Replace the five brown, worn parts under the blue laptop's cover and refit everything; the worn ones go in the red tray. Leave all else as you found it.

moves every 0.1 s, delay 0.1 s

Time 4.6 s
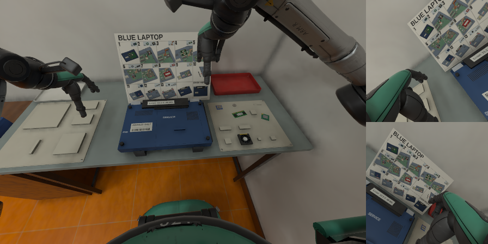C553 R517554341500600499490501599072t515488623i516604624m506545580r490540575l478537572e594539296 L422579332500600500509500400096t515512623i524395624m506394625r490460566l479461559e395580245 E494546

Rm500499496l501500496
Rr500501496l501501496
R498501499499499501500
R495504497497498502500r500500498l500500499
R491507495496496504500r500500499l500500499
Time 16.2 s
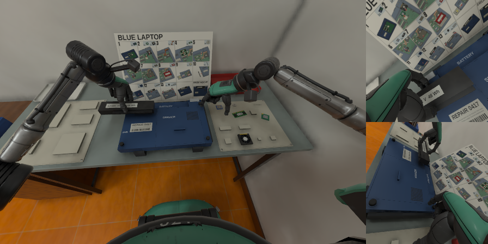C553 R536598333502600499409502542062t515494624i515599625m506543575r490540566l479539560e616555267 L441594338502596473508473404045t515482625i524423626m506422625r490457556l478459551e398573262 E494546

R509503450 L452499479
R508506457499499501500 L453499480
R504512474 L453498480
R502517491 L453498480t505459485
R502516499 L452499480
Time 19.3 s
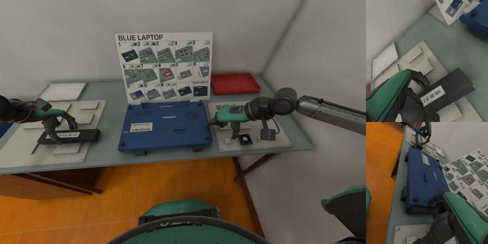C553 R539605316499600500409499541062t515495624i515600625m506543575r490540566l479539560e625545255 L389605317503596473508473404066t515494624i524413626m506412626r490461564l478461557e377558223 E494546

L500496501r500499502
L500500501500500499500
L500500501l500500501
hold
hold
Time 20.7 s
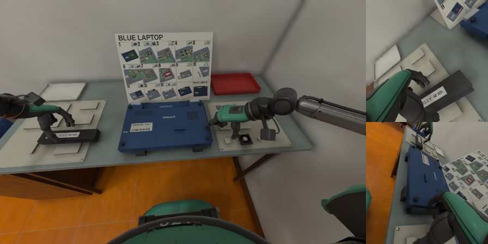C553 R539605316499600500409499541062t515495624i515600625m506543575r490540566l479539560e625545255 L389604317504596473508472404066t515494624i524413626m506413625r490460566l479461559e377558224 E494546

Lt500511501i495488500m498534480
Ri500493501 Lt500516499i494484498m499540462
Lt500514498i494488498m501530458
Li496494498
Ri499493502 Li497498499
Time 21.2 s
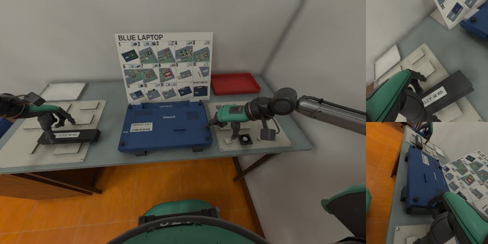C553 R539605316499600500409499541062t515495624i515600625m506543575r490540566l479539560e625545255 L389604317504596473508472404070t515510624i517395624m506455584r490460566l479461559e377558224 E494546

Lm500501494
Lm500500496
hold
hold
L501498501
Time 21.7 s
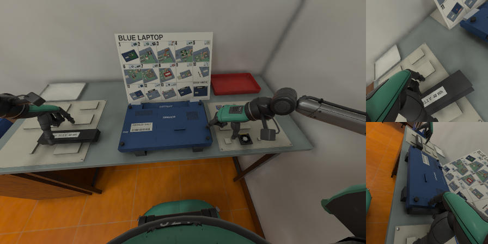C553 R539605316499600500409499541062t515495624i515599626m506543575r490540566l479539560e625545255 L389604317504596473508472404072t515512623i515394623m506457575r490460566l479461559e377558224 E494546

Ri500493501 L503486501
L509475501t500492502i500509502
L527480501502500501500t500486502i500515502
L545492502503500501500t500485500i500517496
L553500502503500501500t500488496i500513492
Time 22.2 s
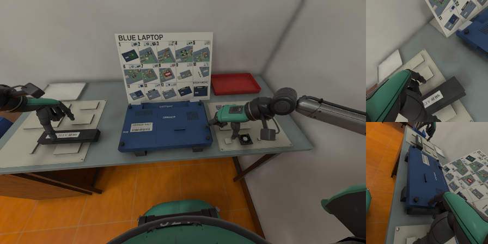C553 R539605316499600500409499541062t515495624i515599625m506543575r490540566l479539560e625545255 L400596317503597475508475404052t515500625i515409625m506457575r490460566l479461559e377556226 E494546

L553501503504500500500t500491491i501511485
L553501502504500500500t501488483i501511486
Ri500492502 L553501502503500500500i501510491
L554501502503500500500t501489490i501510496
L554501503504500500500t500489497i501510500
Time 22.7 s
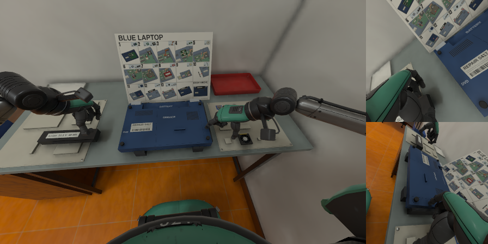C553 R539605316499600500409499541062t515495624i515599625m506543575r490540566l479539560e625545255 L429597318502598482508482402027t517484607i516427608m506457575r490460566l479461559e382567236 E494546

L553501503504500500500t501489499i501505500
L553501502504500501500t501490500i501505500
L553501502503500501500i501504500
L554500502503500500500t500501500i500503499m500500499
L554501502504500500500t500498497i502510496m500500497r500500498l500500499
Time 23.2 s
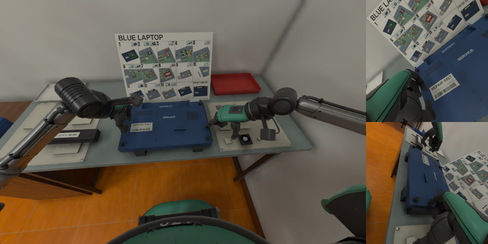C553 R539605316499600500409499541062t515495624i515599626m506543575r490540566l479539560e625545255 L461597319501599489509489401011t518472607i518436607m506457574r490460566l479461559e397579252 E494546

L553501502504500501500t500501500i500501500m501500500r499500500l500501500
L553501502503500501500t500499499i500501500m500500501r499500500
Ri501493501 L553501502503500500500t500492498i500505498m500500499r500500499l501500499
L553501502504500500500t500499501i499498501m500500501r500500501l501500500
L551502502504501500500t500500501
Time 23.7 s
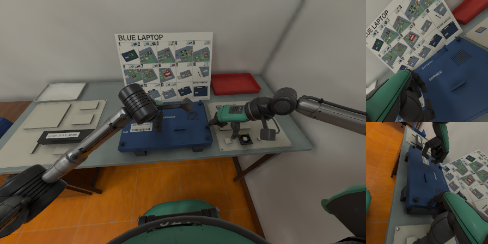C553 R539605316499600500409499541062t515495624i515600625m506543575r490540566l479539560e625545255 L486597320500600496509496401002t517467605i519441606m506457573r490460565l479461559e419585266 E494546

Ri500492502 L538507502r500500501l500500501
L524512501502500500500
L511509501
hold
hold
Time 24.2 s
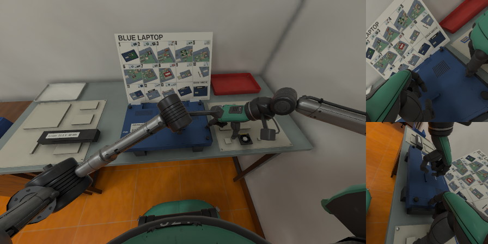C553 R539605316499600500409499541062t515495624i515599626m506543575r490540566l479539560e625545255 L498601320499600499509499400008t517470606i518436608m507457575r490460566l479461560e428587268 E494546

L499510499
L500519499500500499500
L500518499
L500512500e495501497
hold
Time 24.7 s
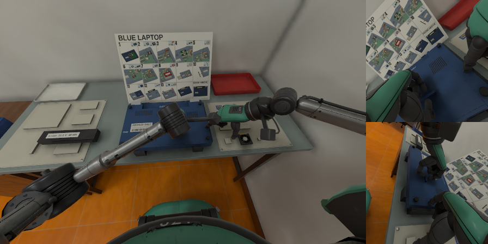C553 R539605316499600500409499541062t515495624i515599626m506543575r490540566l479539560e625545255 L498608320500600499509499400008t517470606i518437607m507457575r490460566l479461560e426588266 E494546

L500502501
hold
Lt500495500i500505500
hold
hold
Ri500492501 Li500505500
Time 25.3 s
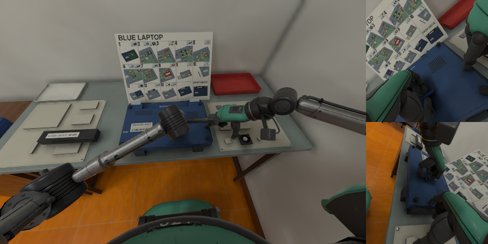C553 R539605316499600500409499541062t515495624i515599626m506543575r490540566l479539560e625545255 L498608320500600499509499400001t517465606i518441607m507457575r490460566l479461560e425588266 E494546

Lt500499500
Lt500499500i500504500
Lt500498500i500504500
Lt500497500i500504500
Lt500497500i500499500
Lt501497498i501503498m500500499
Ri500492502 Lt501489493i502511493m500500497r500500497l500499498
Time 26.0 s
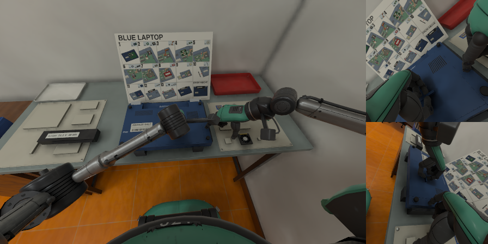C553 R539605316499600500409499541062t515495624i515599625m506543575r490540566l479539560e625545255 L498608320500600499509499400000t517463607i519444607m507457575r490460566l479461560e425588266 E494546

Lt503483488i504518488l501500497
Lt502481487i503519487m500500497r500500497l501500497
Lt502480486i502520486m500500497r500500497l501499498
L500499500m500500497r500500497l501499498
L500496500t504480486m500500497l500500498
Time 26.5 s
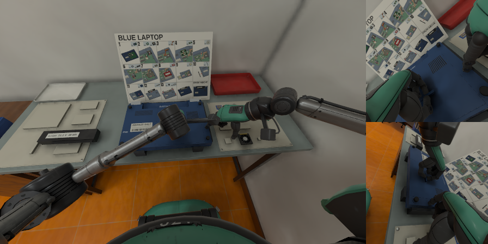C553 R539605316499600500409499541062t515495624i515599625m506543575r490540566l479539560e625545254 L498608320500600499508499400000t517462606i519445608m507457570r490460562l479460556e425588266 E494546

L500494500499500500500m500500497r500500497l500500498
L500493500
L500496500m500500497r500499497l500499498
L500497501
Ri500492502 Li504520484m500500497r500499498l500499498
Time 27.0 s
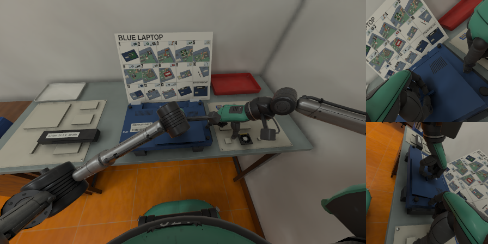C553 R539605316499600500409499541062t515495624i515599625m506543575r490540566l479539560e625545255 L498605320500600499508499400000t517462606i519445608m507457565r490459558l478459553e426588266 E494546

L500498501
L500498501
L500497501m500499499r500499499l500499499
hold
L501498501
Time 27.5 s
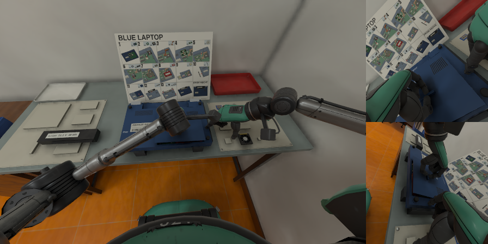C553 R539605316499600500409499541062t515495624i515599626m506543575r490540566l479539560e625545255 L498604320500600499509498400000t517462606i519445608m507456563r490458556l478458551e426588267 E494546

Ri500492501 L501496500m500499499r499498499
L500493500
L500491500
L500488501
L501489501
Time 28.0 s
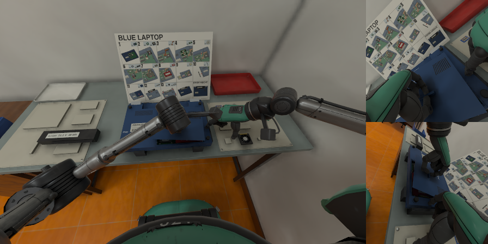C553 R539605316499600500409499541062t515495624i515599625m506543575r490540566l479539560e625545255 L498600320501600499509499400000t516462606i519445608m507455562r490457556l478458551e427587268 E494546

hold
L500499500
hold
hold
L486496503
L471492504501500500500
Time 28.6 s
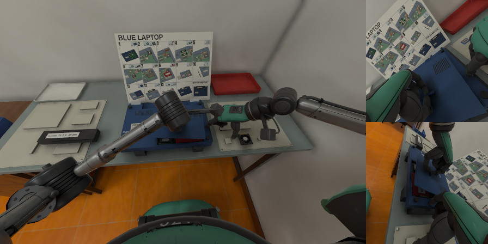C553 R539605316499600500409499541062t515495624i515600625m506543575r490540566l479539560e625545255 L496598320500600498508498400000t516462606i519445608m507455562r490457556l478458551e426586268 E494546

L458493505501499500500
L449498506501499500500e458492481
L446500507501499500500e454490476
L446500507501499500500e457488473
Ri500492502 L446500506501499500500e460486471
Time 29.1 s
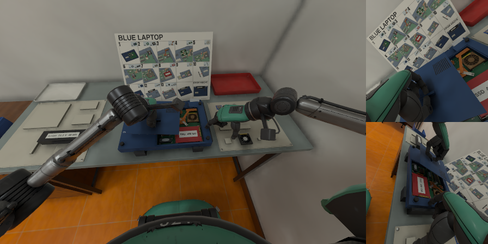C553 R539605316499600500409499541062t515495624i515599625m506543575r490540566l479539560e625545254 L467597323501600501510501401000t516462606i519445608m507455562r489457556l478458551e405582258 E494546

L446500506501498501500e462483469
L446500507501498501500e464480468
L446500507502499500500e466476468
L446501506502499500500e469474468
L446500507e473471469
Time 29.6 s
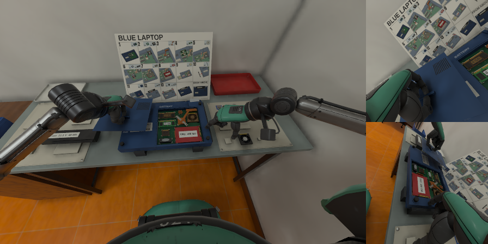C553 R539604316499600500409499541062t515495624i515599626m506543575r490540566l479539560e625544254 L437597327500600504512504401000t516462606i519445608m507455562r489457556l478458551e386570241 E494546

L446500507501499500500t506481486e477467471
L446500507501498500500e479465473
L446500506
L446500507502499500500
L446500507502499500500
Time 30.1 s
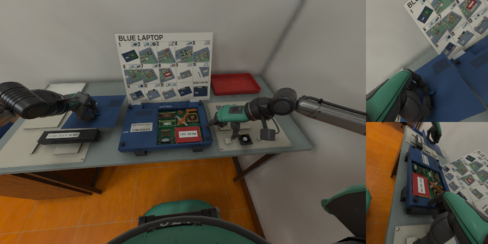C553 R539605316499600500409499541062t515495624i515599626m506543575r490540566l479539560e625545255 L411597330501600505514505401000t517462606i519446608m507455562r489457556l478458551e375552227 E494546

L446500507
L446500507501498501500
L447500507
L447500507502499500500
L446500507502499500500
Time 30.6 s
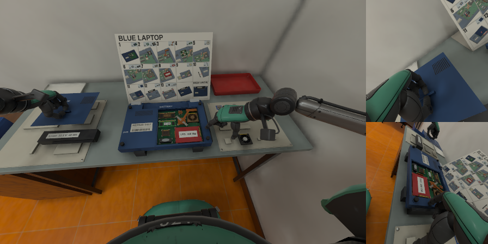C553 R539605316499600500409499541062t515495624i515599626m506543575r490540566l479539560e625545255 L382597333500600508516507402000t517462606i519446608m507455562r489457556l478458551e372531224 E494546

L445499507502498500500e500514499
L445500507e502539499
L445502506501499501500e504543505
L450507507502499501500
L464525505
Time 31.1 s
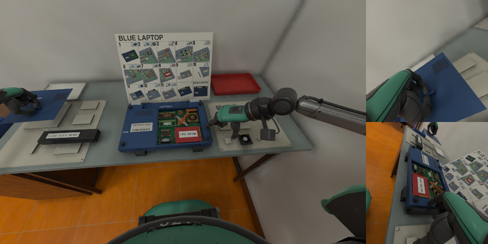C553 R539605316499600500409499541062t515495624i515599626m506543575r490540566l479539560e625545255 L352598337500599511519510402000t517462606i519446608m507455562r489457556l478458551e374546226 E494546

L479539504
L491541502
L497533501
Ri500493501 L500524501t505480487i504520483
L501515501
